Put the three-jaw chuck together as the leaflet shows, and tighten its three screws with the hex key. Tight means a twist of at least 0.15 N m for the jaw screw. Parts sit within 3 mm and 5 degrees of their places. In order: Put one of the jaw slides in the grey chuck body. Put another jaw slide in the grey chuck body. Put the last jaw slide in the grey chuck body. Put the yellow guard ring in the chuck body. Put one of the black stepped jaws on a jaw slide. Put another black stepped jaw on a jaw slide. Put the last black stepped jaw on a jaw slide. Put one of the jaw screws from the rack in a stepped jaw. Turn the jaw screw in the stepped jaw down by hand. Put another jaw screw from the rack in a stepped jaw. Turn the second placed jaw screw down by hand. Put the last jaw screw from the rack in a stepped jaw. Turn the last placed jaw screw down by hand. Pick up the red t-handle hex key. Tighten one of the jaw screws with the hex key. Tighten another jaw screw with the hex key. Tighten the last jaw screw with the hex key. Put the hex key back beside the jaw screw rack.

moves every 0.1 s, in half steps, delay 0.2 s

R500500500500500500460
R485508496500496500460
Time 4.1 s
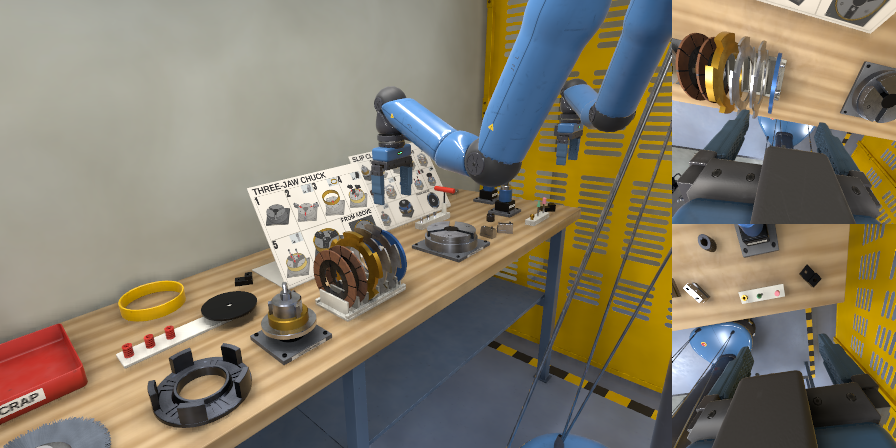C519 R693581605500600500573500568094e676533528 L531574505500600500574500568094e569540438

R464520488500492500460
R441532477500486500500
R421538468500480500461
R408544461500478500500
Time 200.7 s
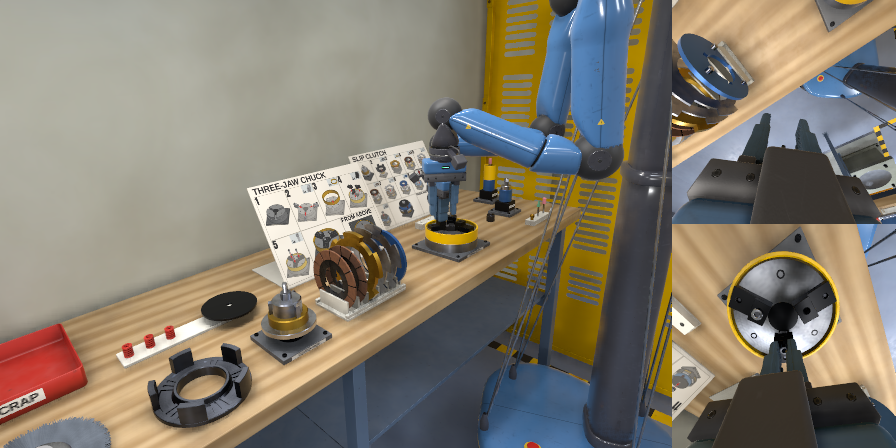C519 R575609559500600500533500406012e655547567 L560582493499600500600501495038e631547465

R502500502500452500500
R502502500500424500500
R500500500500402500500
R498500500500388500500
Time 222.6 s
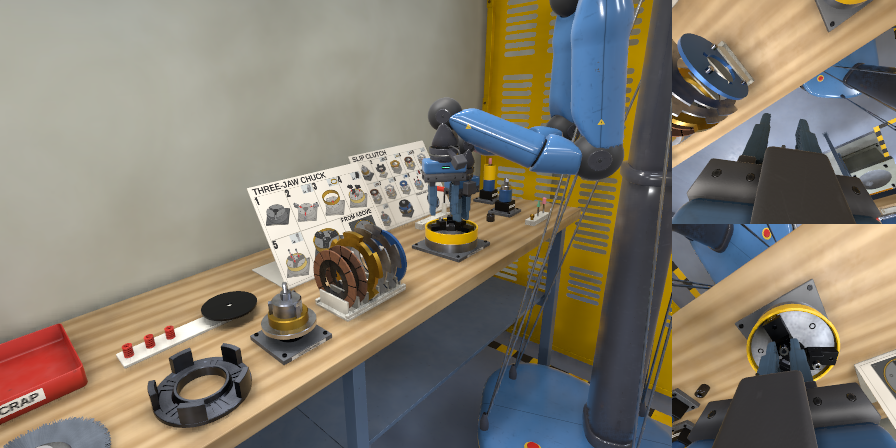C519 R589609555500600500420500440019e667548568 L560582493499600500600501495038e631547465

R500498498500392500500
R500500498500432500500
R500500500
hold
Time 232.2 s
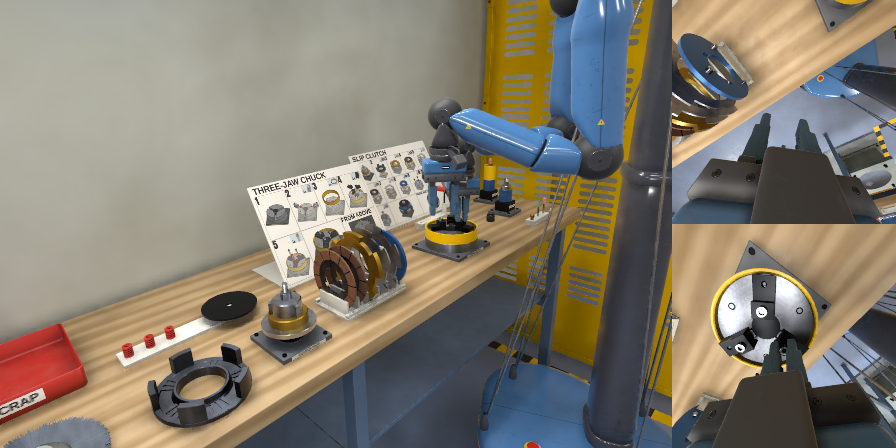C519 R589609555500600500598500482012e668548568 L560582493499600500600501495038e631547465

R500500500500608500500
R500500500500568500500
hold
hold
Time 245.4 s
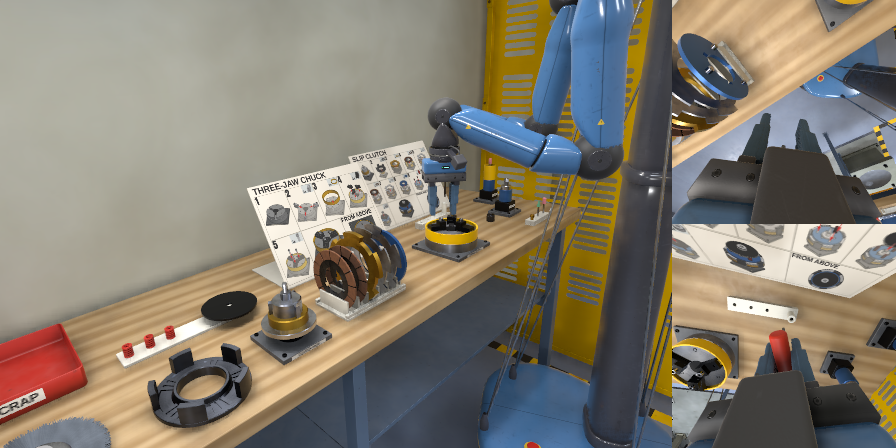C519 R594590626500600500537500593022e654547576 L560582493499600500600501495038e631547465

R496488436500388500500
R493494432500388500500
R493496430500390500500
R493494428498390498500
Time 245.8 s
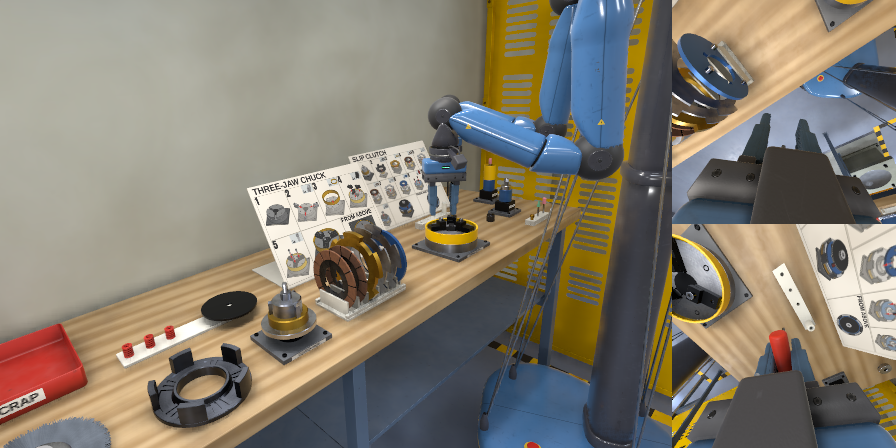C519 R593587612500600500454499589022e658547572 L560582493499600500600501495038e631547465

R495494428498390498500
R495494428500390500500
R493496430498390502500
R491496433498390500500
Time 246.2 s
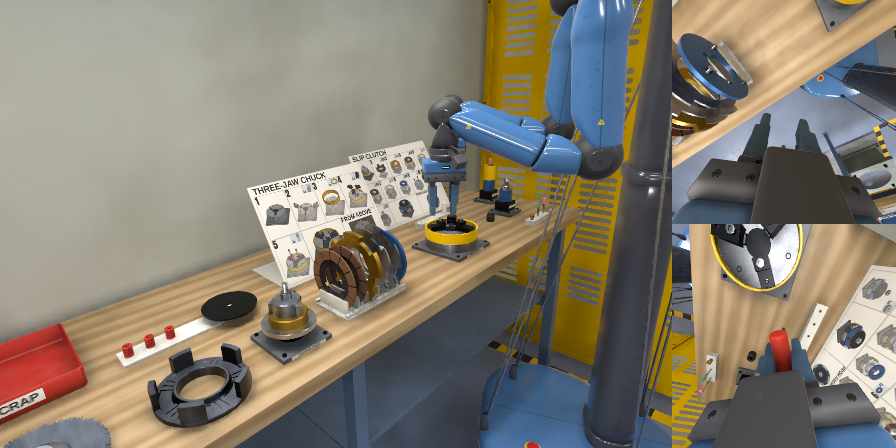C519 R591585594500600501401500514022e664548568 L560582493499600500600501495038e631547465

R489498431500390500500
R489500431500392500500
R492500437498400500500
R497500444498414500500
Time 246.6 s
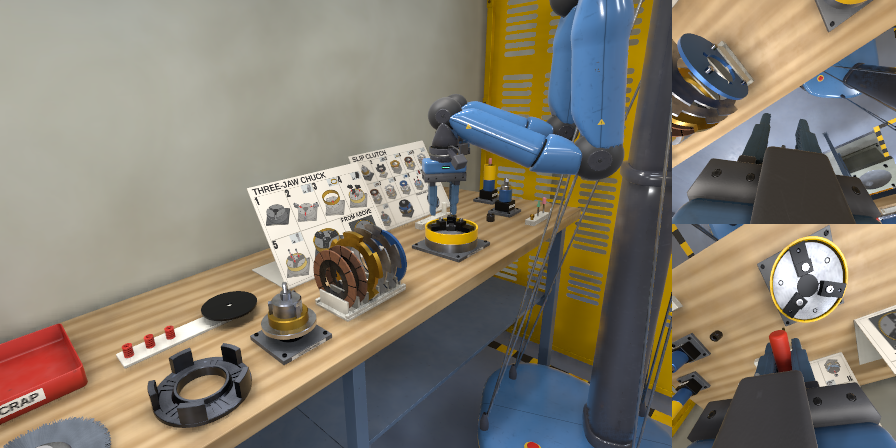C519 R589585581500600501418501443022e665548568 L560582493499600500600501495038e631547465

R499504458498436500500
R498508472498458500500
R500506486500478500500
hold
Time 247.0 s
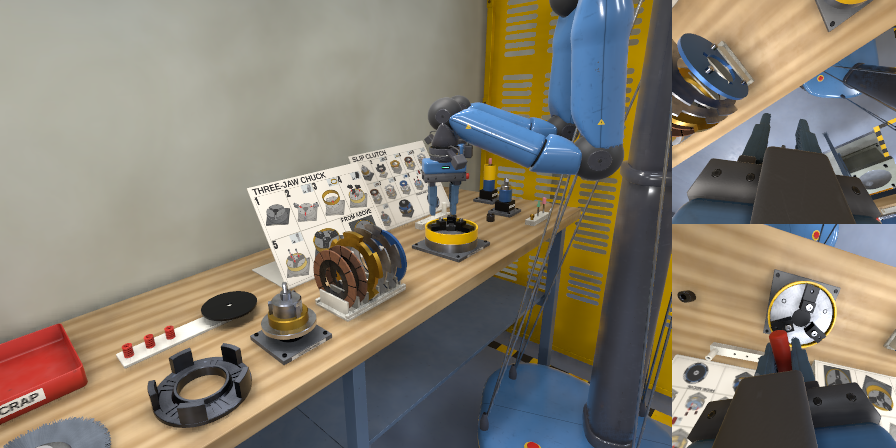C519 R588586569500600500466500406022e666548568 L560582492499600500600501495038e631547465

hold
hold
hold
R490504501
R482510500
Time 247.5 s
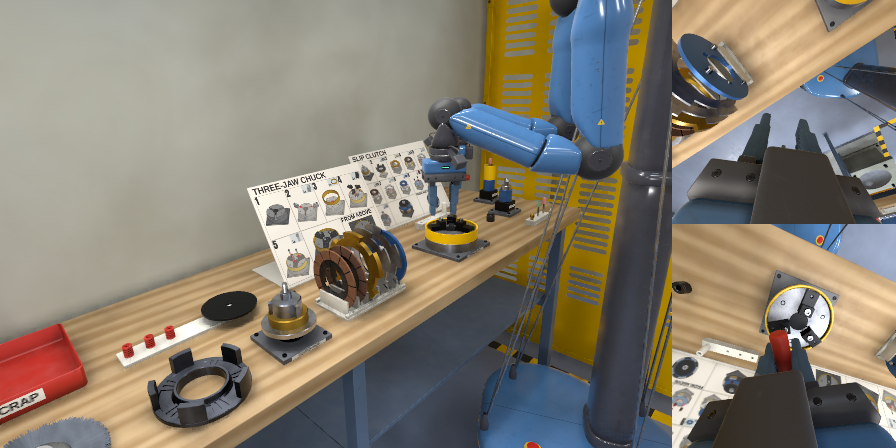C519 R589586568500600500469500405022e666548568 L560582493499600500600501495038e631547465

R488512500
R496510499500504500500
R498504498498522500500
R498502498498546502500
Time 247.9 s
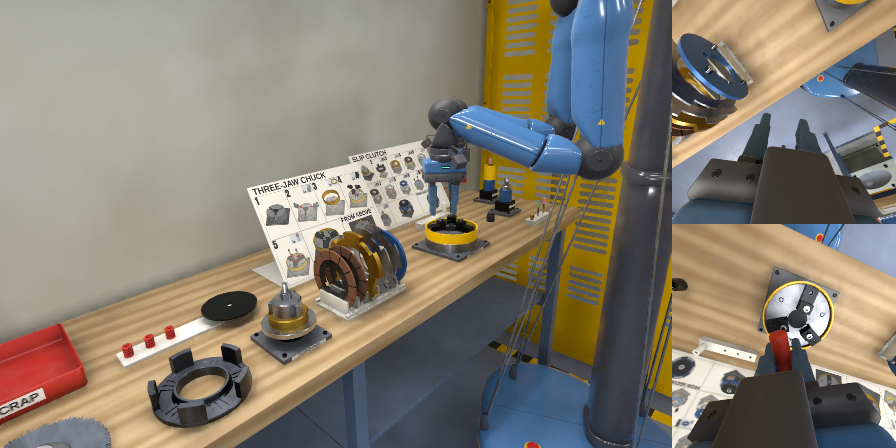C519 R586589569501600501468501405022e664548568 L560582493499600500600501495038e631547465

R496504499498574502500
R494504499500598502500
R494504499500608502500
R496502499500610502500
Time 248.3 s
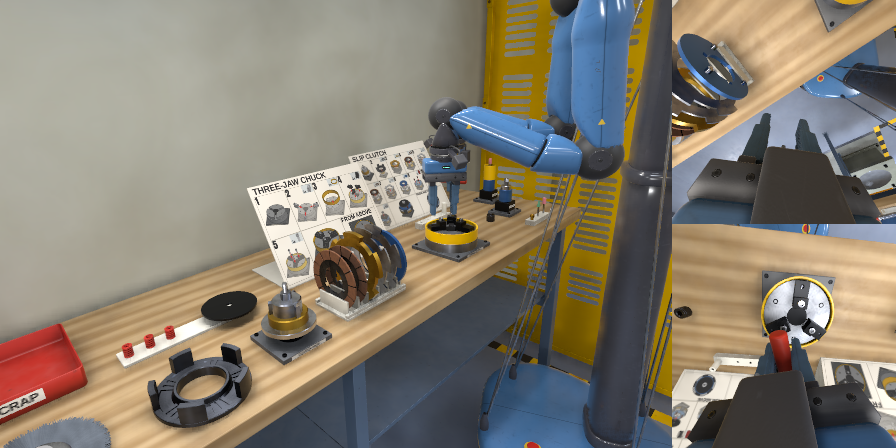C519 R586589568501600500438500421022e664548568 L560582493499600500600501495038e631547465

R498502500498610502500
R500502502498608502500
R500502502498608500500
R499502504500608500500
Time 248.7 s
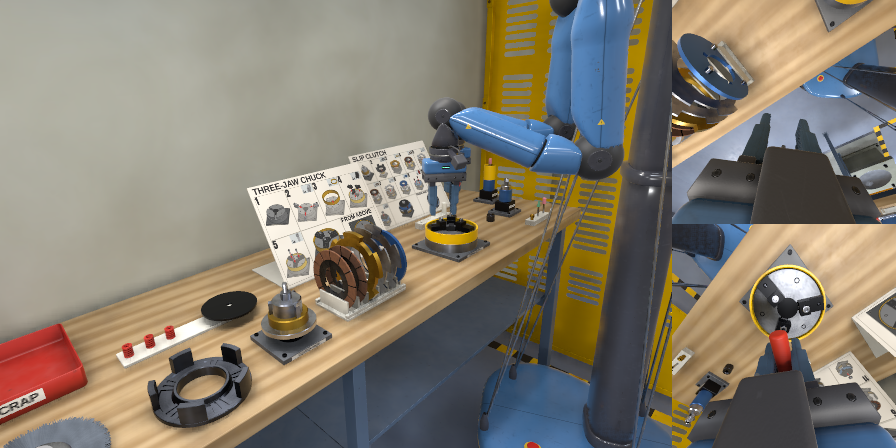C519 R585589568500600500400500493022e663548568 L560582493499600500600501495038e631547465

R499502504500594500500
R501500504500578500500
R500500502502560500500
R500500502502544500500
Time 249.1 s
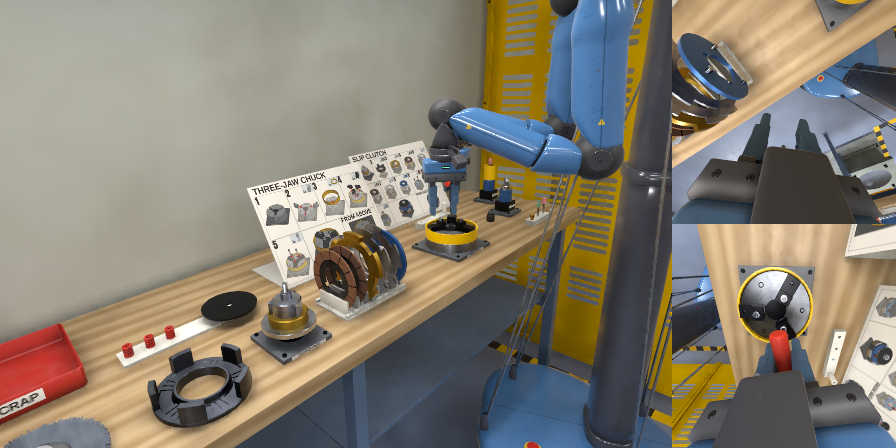C519 R585590569500600499430500571022e664548568 L560582492499600501600501495038e631547465

R500500502500538500500
R500500502500538500500
R502500500500538500500
R502500500500538500500
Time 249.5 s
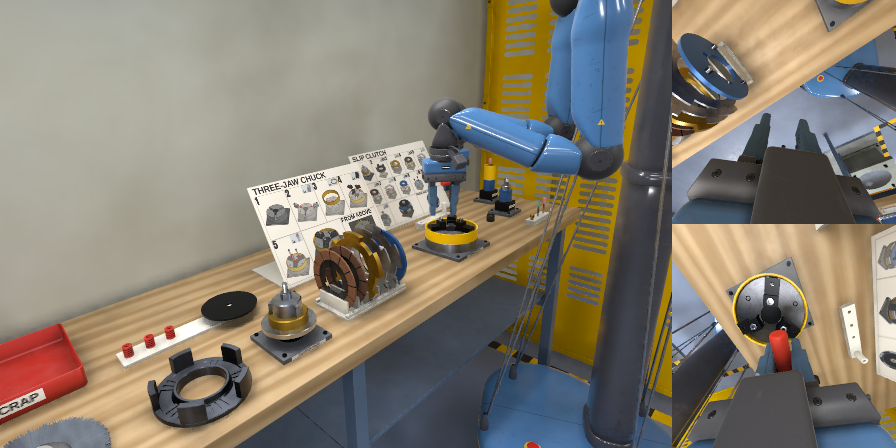C519 R585590569500600500455500589022e664548568 L560582492499600500600501495038e631547465

R502500500500538498500
R502500500500538498500
R502500500500538498500
R502500500500538500500
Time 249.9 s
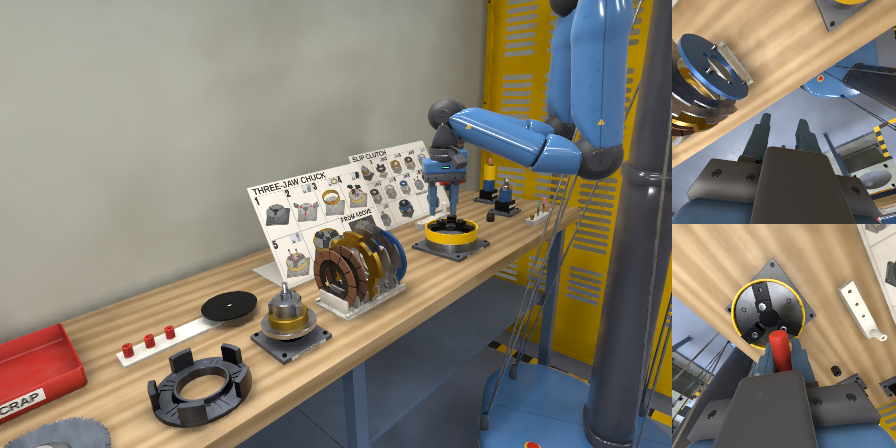C519 R585590570500600500487500599022e664548568 L560582493499600500600501495038e631547465

R504500499500540500500
R504500501500540498500
R502500502500538498500
R502500500500538498500
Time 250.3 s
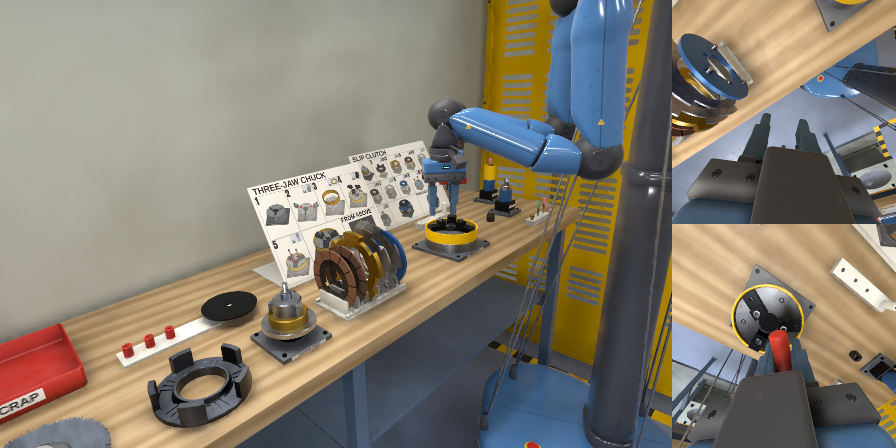C519 R586590570499600500514500599022e664548568 L560582493499600500600501495038e631547465

R502500500500538498500
R502500500500538500500
R502500500498538500500
R502500500498538500500
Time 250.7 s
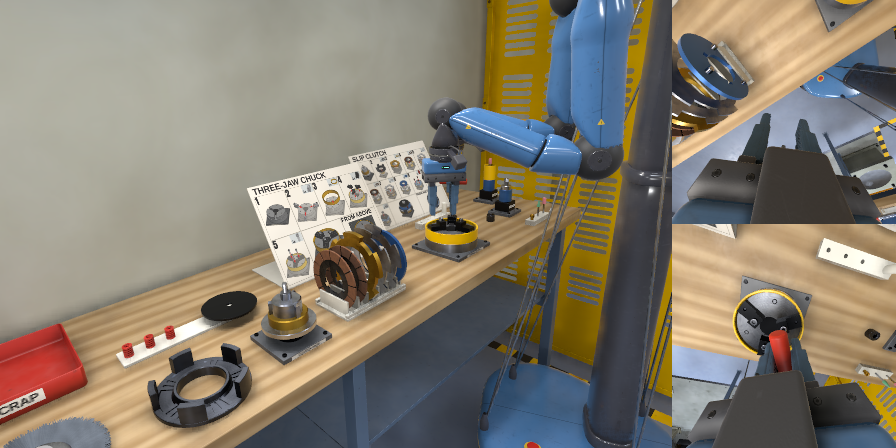C519 R586590570500600500543500590022e664548568 L560582493499600500600501495038e631547465

R502500500500538498500
R502500500500538498500
R502500500500538498500
R502500498500540500500
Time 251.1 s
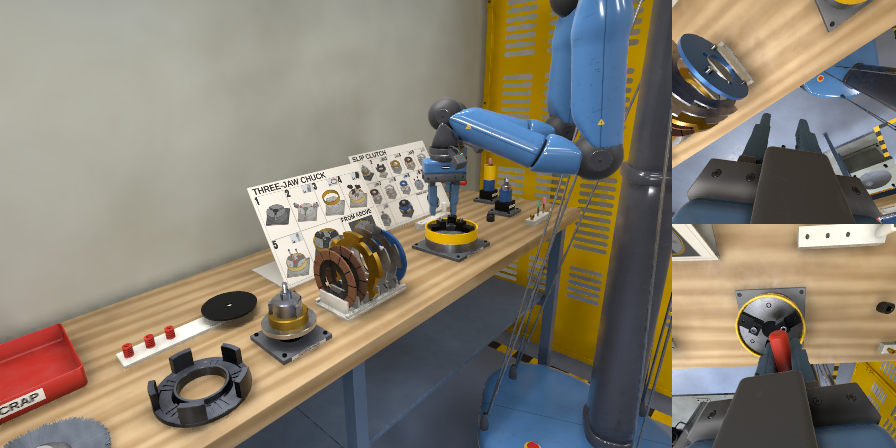C519 R586590570499600500567500574022e664548568 L560582493499600500600501495038e631547465

R502500498498540500500
R504500499498538500500
R500498500500498500500
hold
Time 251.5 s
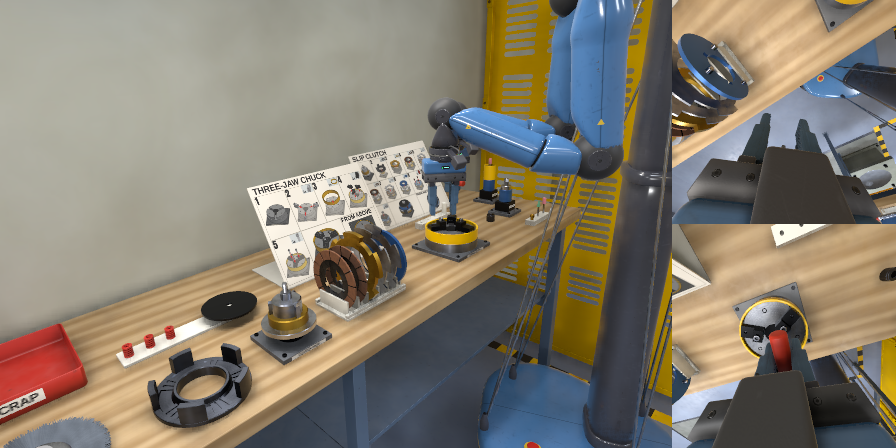C519 R586590570499600501588500548022e665548568 L560582493499600500600501495038e631547465

hold
hold
hold
hold
hold
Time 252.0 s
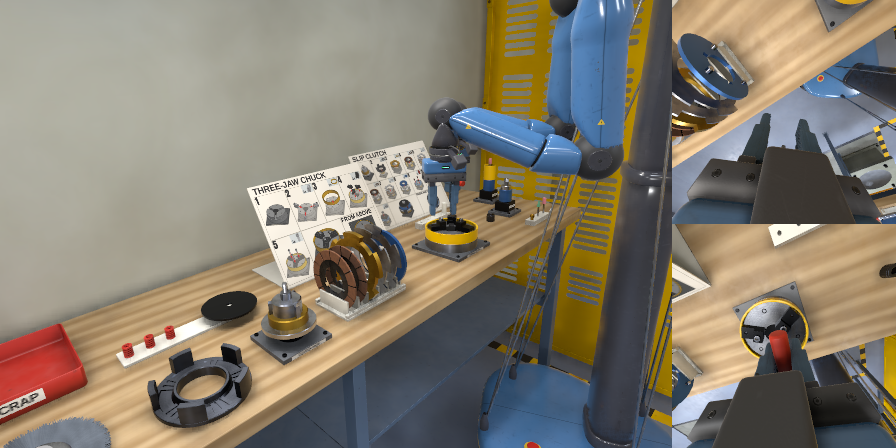C519 R586590570499600501586500552022e664548568 L560582493499600500600501495038e631547465

R502494500498500498500
R502492498
R502492498
hold
hold
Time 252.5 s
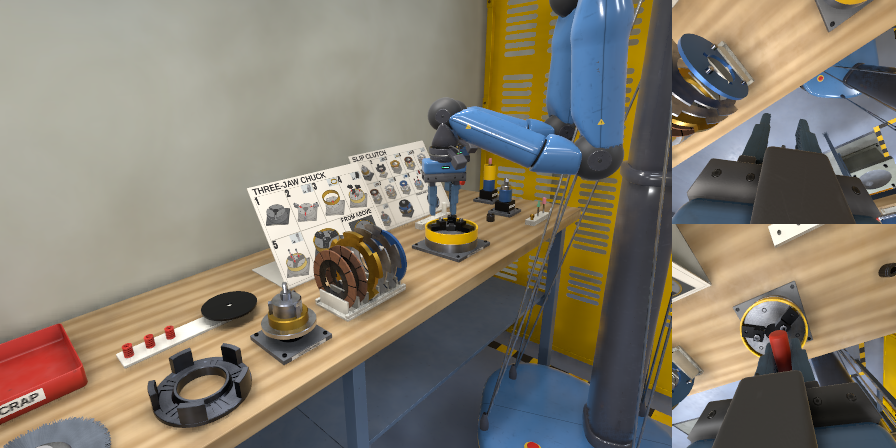C519 R586589570500600500586500552022e664548568 L560582493499600500600501495038e631547465

R500498500
hold
hold
R500494500500498500500
R500484500500496500500
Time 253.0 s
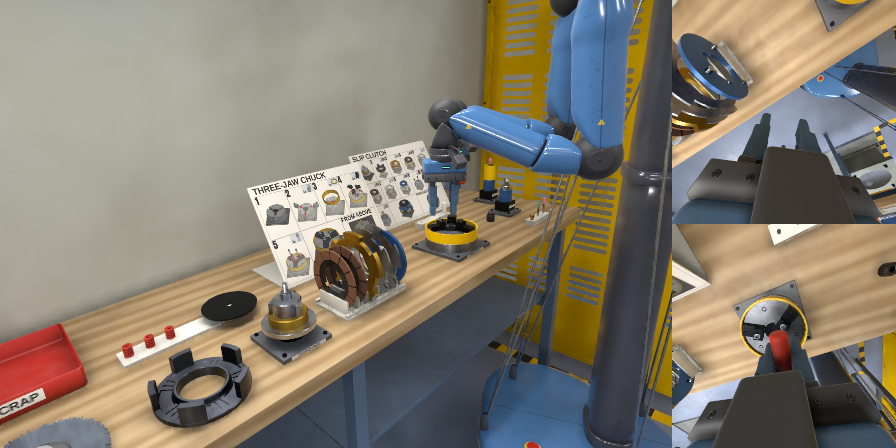C519 R586588570500600500586500552022e664548568 L560582493499600500600501495038e631547465

R498484498500476500500
R498492496500450500500
R495498493500426500500
R493500491500408500500
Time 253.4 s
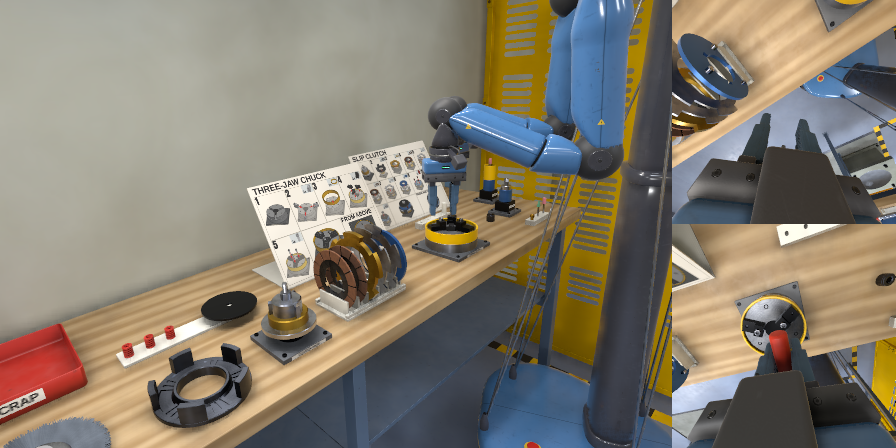C519 R586586569500600500578500563022e663548568 L560582493499600500600501495038e631547465

R493500489500398500500
R493498489500396500500
R494500489500394500500
R494500489500394500500
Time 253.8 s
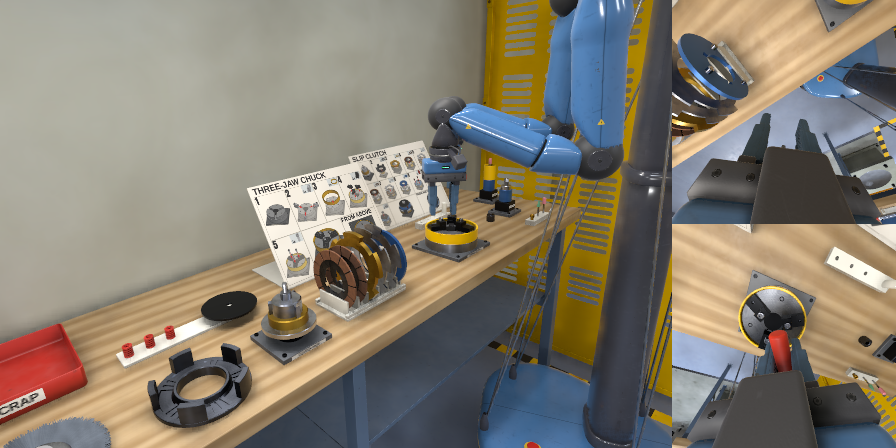C519 R584586567500600500508500600022e661548568 L560582493499600500600501495038e631547465

R493500489500396500500
R493502491500396500500
R493502491500394500500
R493500489500394500500
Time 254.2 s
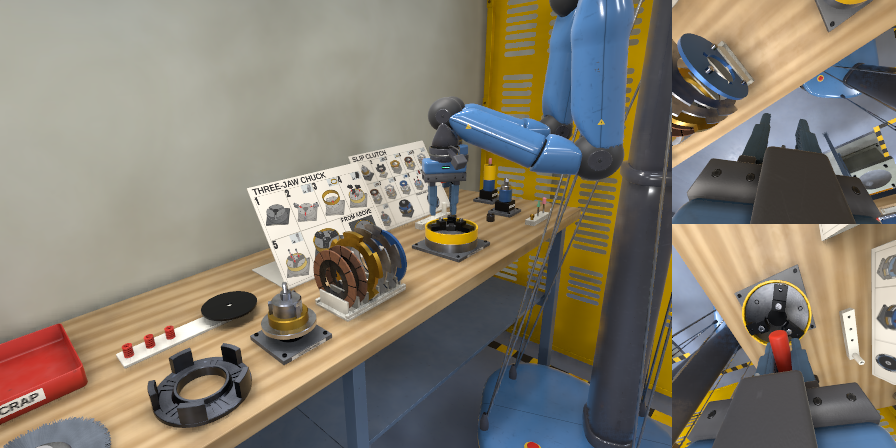C519 R583586565500600500433500574022e660548568 L560582493499600500600501495038e631547465

R493498491500394500500
R493500491500394500500
R493500491500396500500
R493500491500396500500
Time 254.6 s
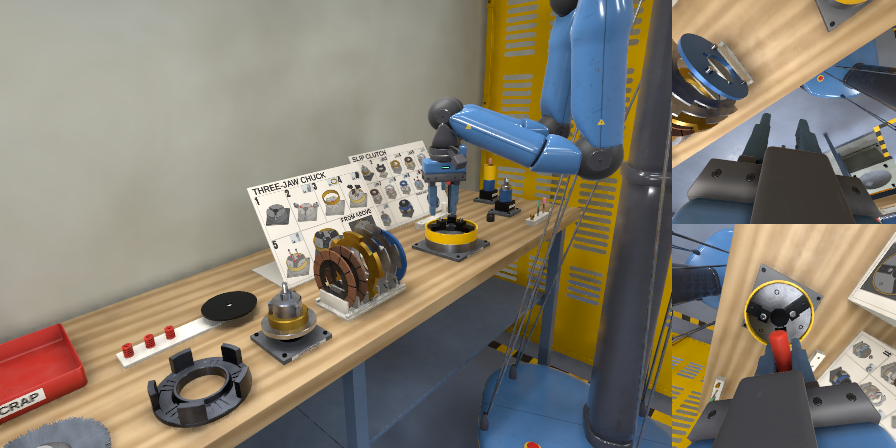C519 R581586563500600500401500512022e659547567 L560582493499600500600501495038e631547465

R495500491500396500500
R495500491500396500500
R495498491498402500500
R495498493498414500500
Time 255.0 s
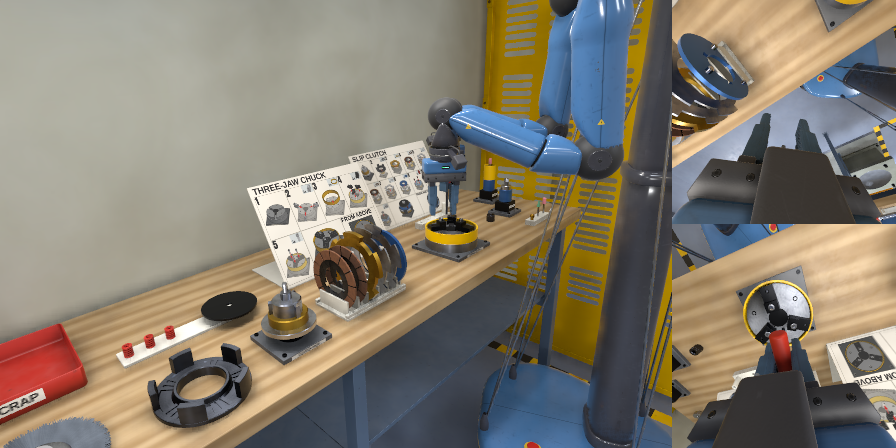C519 R580586561500600501422500437022e657547567 L560582493499600500600501495038e631547465

R495498495500432500500
R497498494500452500500
R498500496500472500500
hold
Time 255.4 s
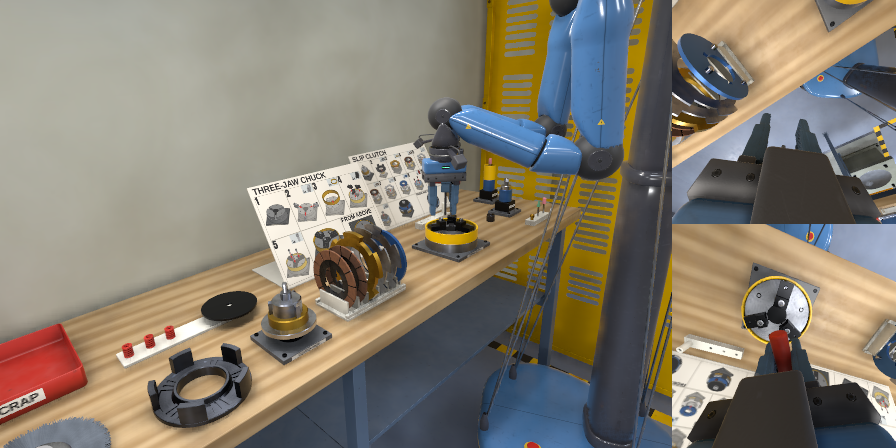C519 R579586559500600500471500404022e656547567 L560582493499600500600501495038e631547465

hold
hold
hold
R490504501
R482508500
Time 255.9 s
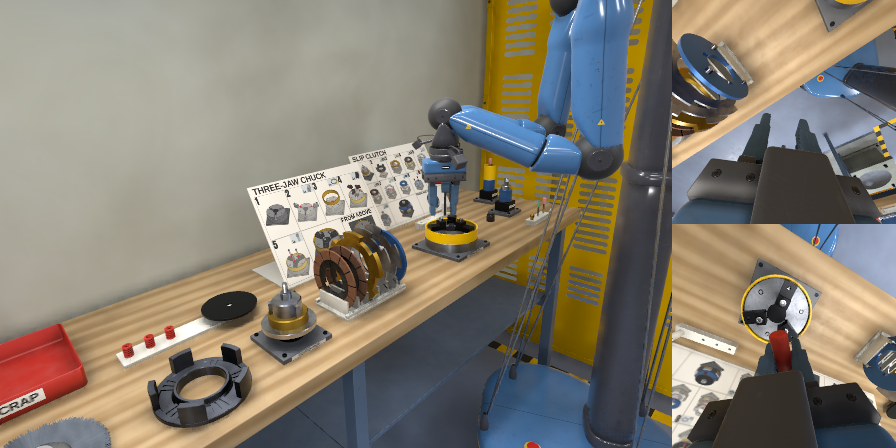C519 R578586559500600500479500402022e655547567 L560582493499600500600501495038e631547465

R484510498
R490512497500504502500
R496508499500522502500
R500504500500546500500
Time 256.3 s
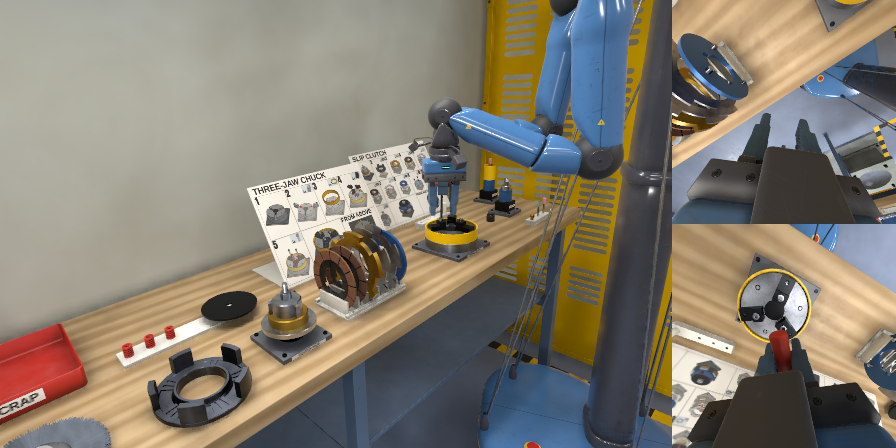C519 R575588559500600500479500402022e653547567 L560582493499600500600501495038e631547465

R500504500500574500500
R498504500500598500500
R498506500500608500500
R500506500500610500500
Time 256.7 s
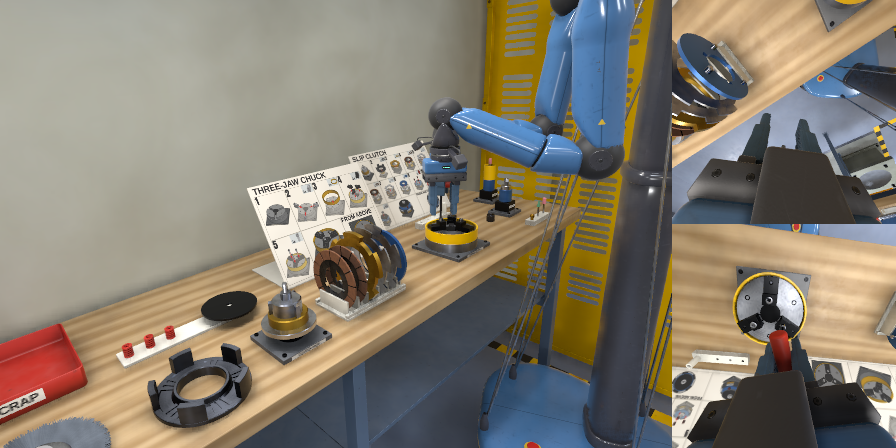C519 R575588558500600500439500420022e653547567 L560582492499600500600501495038e631547465

R500506502498610500500
R500508502498610500500
R500508502498612498500
R501508504500608498500
